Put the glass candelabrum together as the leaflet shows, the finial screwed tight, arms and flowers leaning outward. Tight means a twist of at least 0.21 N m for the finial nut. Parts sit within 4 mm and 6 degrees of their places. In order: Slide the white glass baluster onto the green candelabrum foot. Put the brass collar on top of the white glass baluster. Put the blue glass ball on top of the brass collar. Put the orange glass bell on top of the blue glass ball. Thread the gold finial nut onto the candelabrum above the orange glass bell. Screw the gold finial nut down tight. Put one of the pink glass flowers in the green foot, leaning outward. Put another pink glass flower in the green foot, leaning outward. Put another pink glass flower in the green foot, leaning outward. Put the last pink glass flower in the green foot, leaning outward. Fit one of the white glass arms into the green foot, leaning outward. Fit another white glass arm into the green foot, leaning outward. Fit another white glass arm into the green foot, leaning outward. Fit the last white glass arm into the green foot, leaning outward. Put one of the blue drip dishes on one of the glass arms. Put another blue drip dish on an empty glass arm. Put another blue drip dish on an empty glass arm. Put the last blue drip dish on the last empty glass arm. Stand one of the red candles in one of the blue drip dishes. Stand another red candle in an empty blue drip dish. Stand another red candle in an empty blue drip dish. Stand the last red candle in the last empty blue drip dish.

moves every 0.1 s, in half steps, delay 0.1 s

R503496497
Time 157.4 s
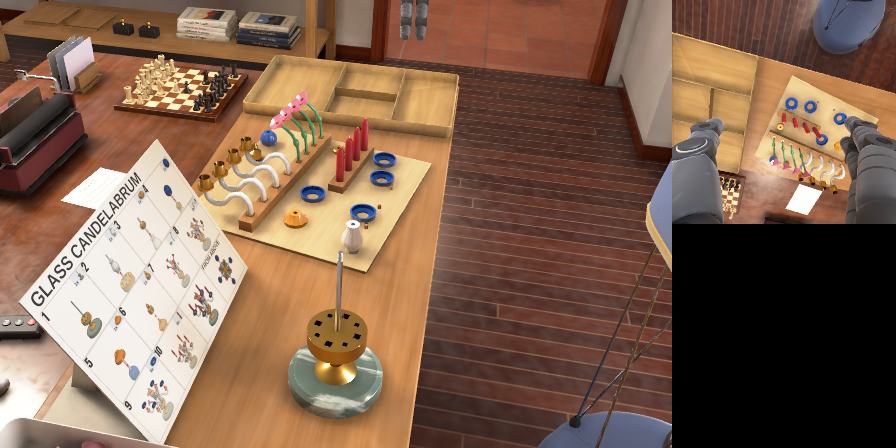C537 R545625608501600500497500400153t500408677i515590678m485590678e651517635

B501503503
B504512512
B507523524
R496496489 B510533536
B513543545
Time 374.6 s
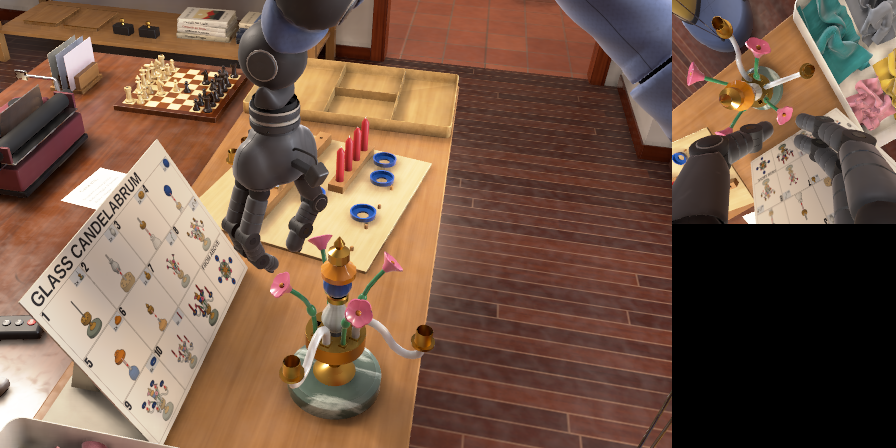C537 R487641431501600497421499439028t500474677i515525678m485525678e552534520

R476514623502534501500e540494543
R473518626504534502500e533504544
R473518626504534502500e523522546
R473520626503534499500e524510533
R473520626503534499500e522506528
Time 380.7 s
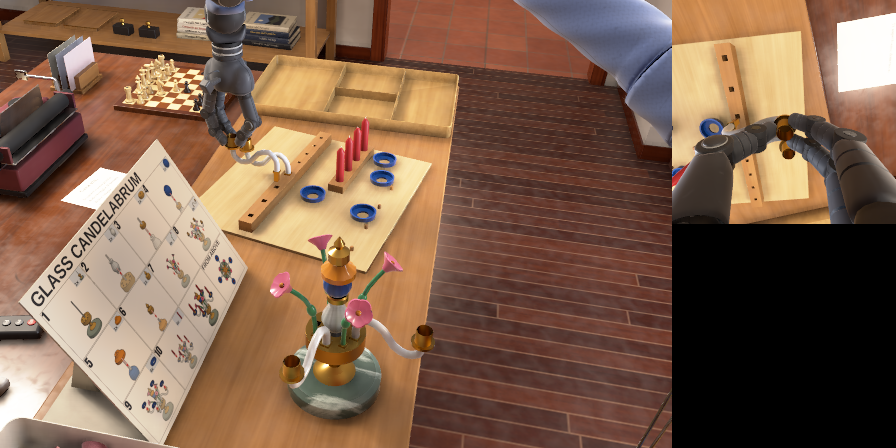C537 R453680571500600500414500550012t500480676i515515677m485515677e560562550

R523464473502440501500i500491497
R528466469500432500500e507456481
R529470465500430500500
R531472461501430498500
R534474460501432498500
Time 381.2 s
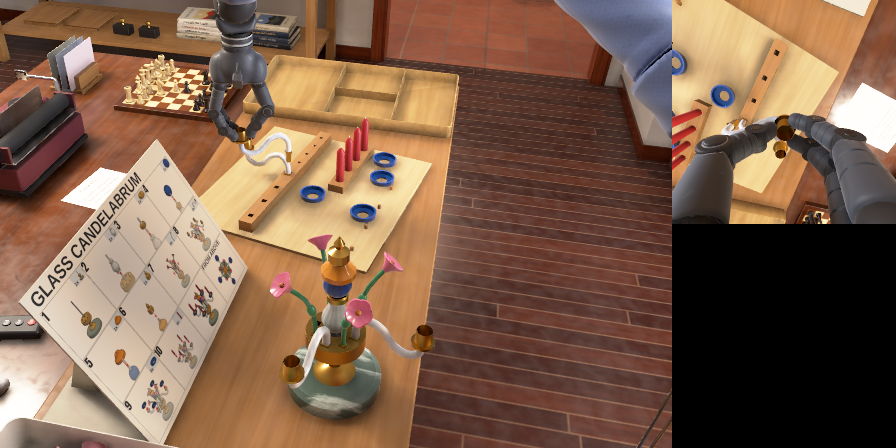C537 R460672563500600500400500491012t500480676i515515677m485515677e567549548

R535476457500432500500
R536476455498430499500e515458481
R538476456498430499500e512454475
R536480455500430500500
R537480453500430500500
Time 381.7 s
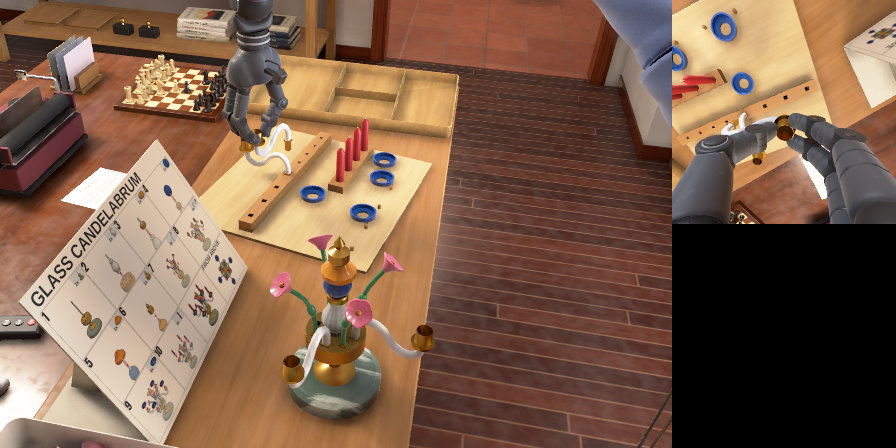C537 R469667551500600500428500430012t500480676i515515677m485515678e574534543

R535480452500430500500
R531480452500430500500
R528480453501432498500e502462461
R528480453501432498500e500462458
R524478452500430500500e506476478
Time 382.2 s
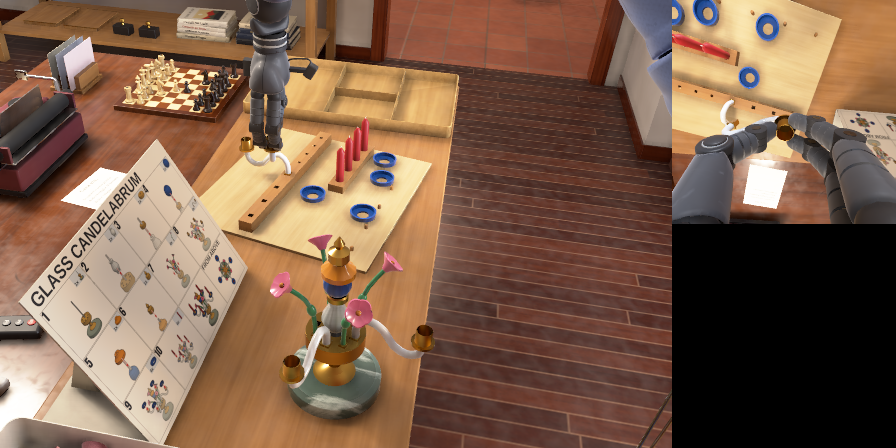C537 R477662539500600501488501401012t500480676i515515677m485515678e579521535

R523478451498430499500e511492501
R522480453498430499500e508504510
R519482454500430500500e508508512
R515482452500432500500e504506511
R512480450500430500500e501510512
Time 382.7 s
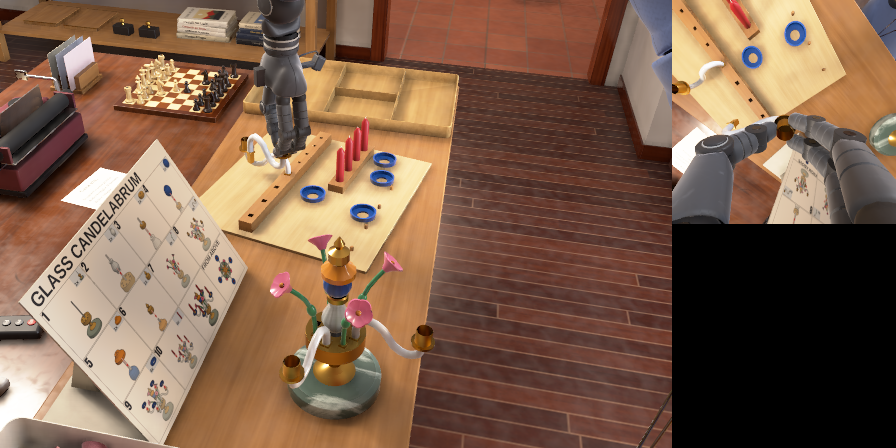C537 R483658526500600500554500416012t500480676i515515677m485515678e584517533

R512478450500430500500e498514514
R511480452500430500500e495508506
R507482451500430500500e490506502
R504480449502430501500e488506497
R503480451502430501500e486508498
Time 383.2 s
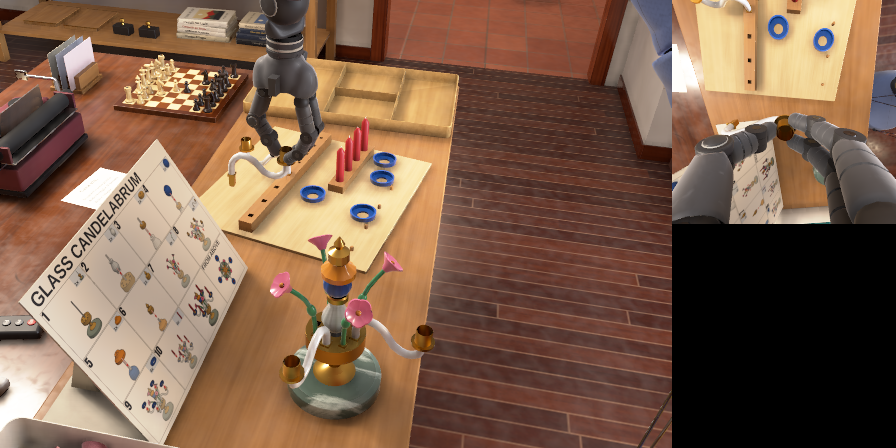C537 R485653512500600500595500468012t500480676i515515677m485515678e586517535

R501480450500432500500e485506495
R498482451500432500500e480510495
R495480449500430500500e479510493
R495480449500430500500e477510494
R492480450500430500500e476508491
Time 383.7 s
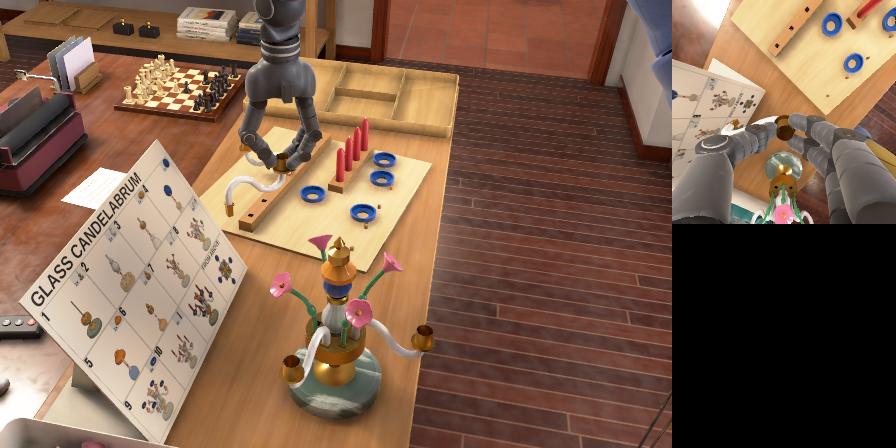C537 R484649498500600501594500535012t500480676i515515677m485515678e583517533

R488480450500430500500e471512491
R487480448500430500500e471510487
R487480448500430500500e469510486
R484478449500430500500e469508481
R480480449500430500500e467510481
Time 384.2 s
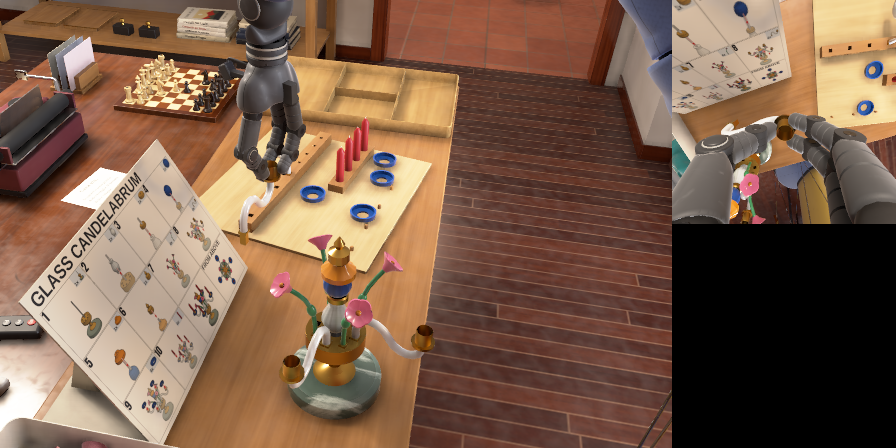C537 R479644484500600501550499586012t500480676i515515677m485515678e577517529

R478482448500430500500e466510478
R479484446500430500500e464512479
R481486445500430500500e463516481
R483492446500432500500e462522487
R486498443498432499500e464512477
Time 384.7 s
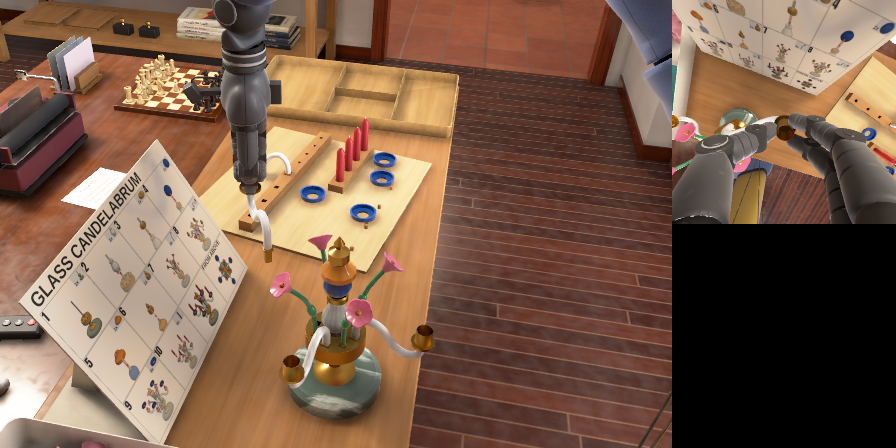C537 R473641469500600502485498599012t500480676i515515677m485515678e568519521

R494510440500432500500e471498462
R502522437499434502500
R516540441500444500500
R525554450500456500500
R528554462497474501500
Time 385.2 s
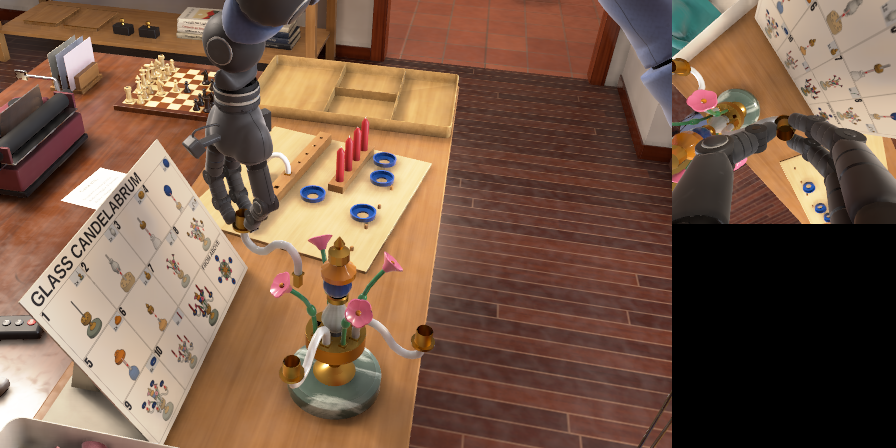C537 R473649453500600502432498573012t500480676i515515677m485515678e561518511

R526544477497488501500
R522530486
R516518490
R511508496
hold
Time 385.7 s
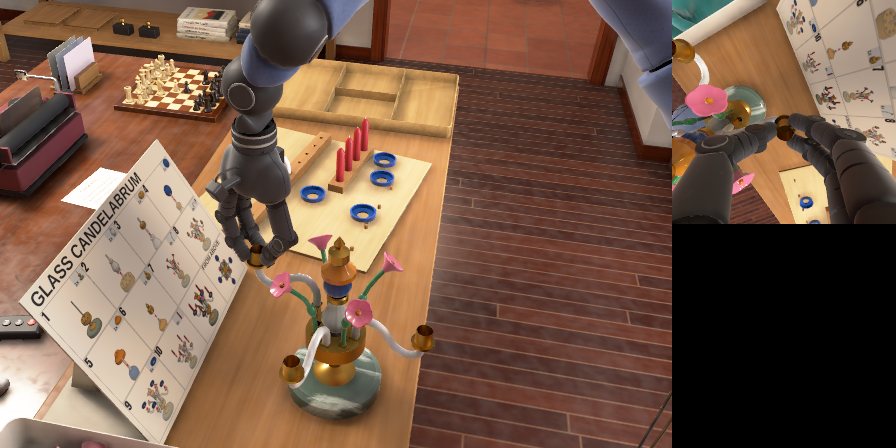C537 R479659448499600501425499566012t500480676i515515677m485515678e558521510

hold
hold
R503496499500498500500t500512496m500490496
hold
hold
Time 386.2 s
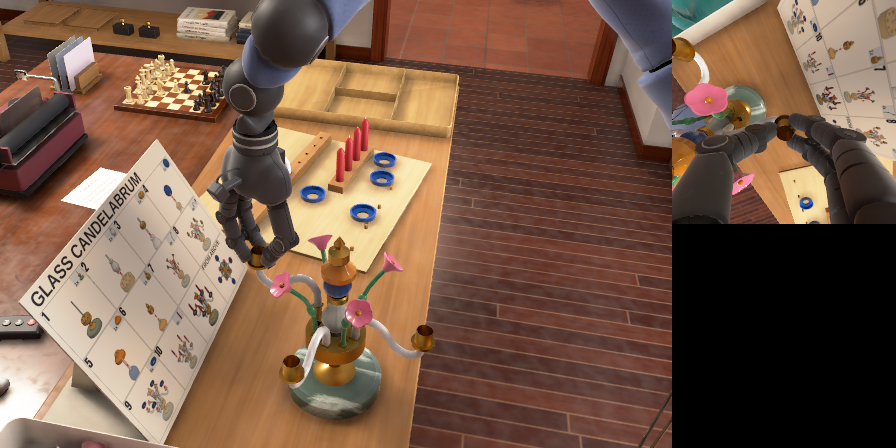C537 R479659448499600501425499566012t500480676i515515677m485514677e558521511

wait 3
R503498499
R501502498498500499500
R501506498497498497500
R501508498
R501506498
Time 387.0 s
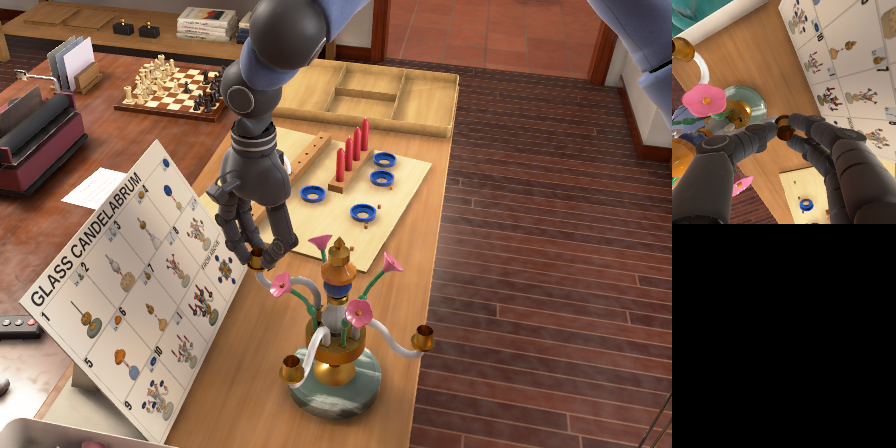C537 R478660448501600500424501565012t500480677i515515677m485514677e557522511

R503504499
R504504500
R503504499
R503502499
R503502499
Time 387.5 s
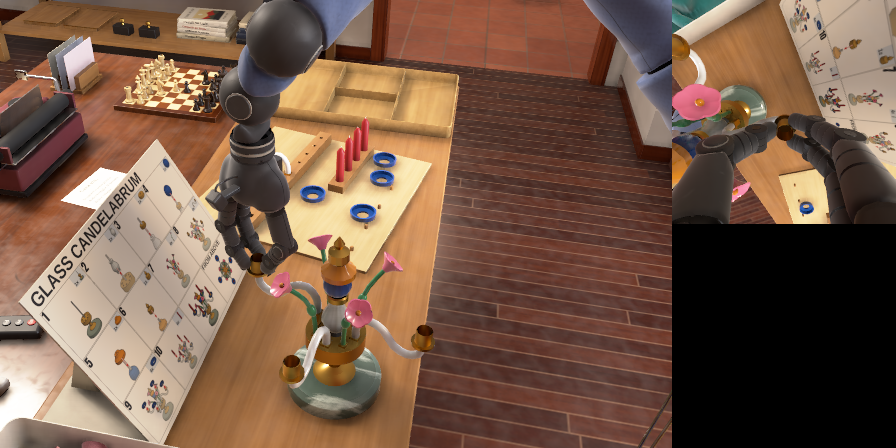C537 R478663448501600500424501565012t500480677i515515677m485514677e556523511

R503502499
R503504499
R503506499
R504508500
R504508500
